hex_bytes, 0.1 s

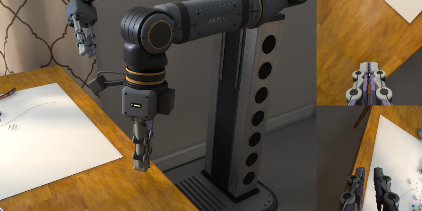R -193 276 879, 21 64 -74, -65 -48 -60, 14. L -30 357 489, -6 100 -8, 31 9 95, 0. Camera 408, 0 45 89, 100 0 0

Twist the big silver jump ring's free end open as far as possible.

800800800800800800DE27DF7ED85F8097FB83BFFF
